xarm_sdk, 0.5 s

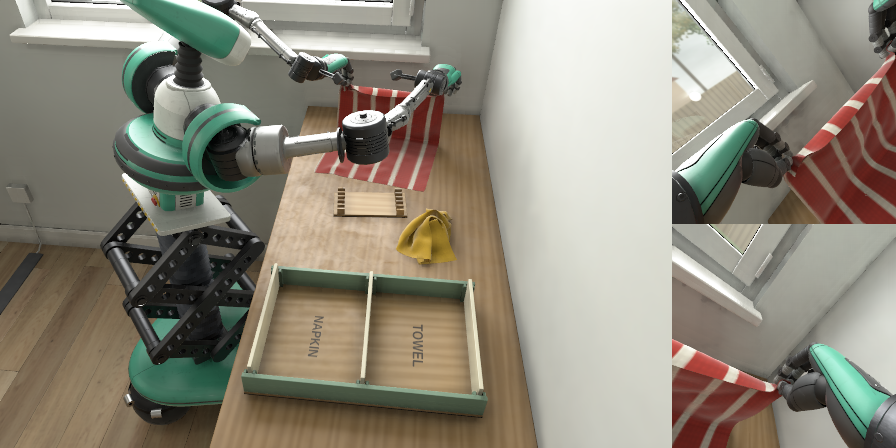R 763 -151 203, 43 25 -87, 75 44 49, 0, tips 15 48 121, 23 54 125, 3 54 124, -12 49 122, -27 51 109. L 584 73 189, 48 16 -87, -82 -28 -50, 0, tips 18 -47 121, 22 -58 126, 4 -50 124, -13 -48 122, -28 -49 110. Base. Camera -324 -1186 975, 43 62 -66, 82 -57 0
right.set_servo_cartesian([763.0, -150.7, 203.4, 150.6, 0.1, 120.1])
right.set_gripper_position(0)
right.move_thumb(14.9, 48.3, 120.6)
right.move_index(23.0, 54.3, 125.2)
right.move_middle(3.4, 54.2, 124.4)
right.move_ring(-12.3, 48.7, 121.9)
right.move_little(-27.3, 50.7, 109.4)
left.set_servo_cartesian([584.5, 72.8, 189.3, -149.9, -0.3, -71.2])
left.set_gripper_position(0)
left.move_thumb(17.9, -47.3, 120.9)
left.move_index(21.7, -57.9, 126.3)
left.move_middle(4.0, -50.3, 124.0)
left.move_ring(-12.7, -48.0, 122.0)
left.move_little(-27.6, -49.4, 109.6)
base.move(0.0, 0.0, 0.0)

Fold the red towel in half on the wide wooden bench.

right.set_servo_cartesian([724.5, -182.5, 191.0, 152.6, -0.2, 121.3])
right.move_thumb(20.6, 76.5, 102.7)
right.move_index(18.9, 32.6, 114.5)
right.move_middle(4.6, 44.1, 119.4)
right.move_little(-27.2, 50.7, 109.4)
left.set_servo_cartesian([549.7, 45.6, 179.0, -153.5, -0.2, -70.2])
left.move_thumb(20.4, -75.9, 103.0)
left.move_index(19.2, -32.5, 114.4)
left.move_middle(4.9, -41.4, 119.0)
left.move_ring(-12.7, -47.9, 122.0)
base.move(0.0, 0.1, 0.0)
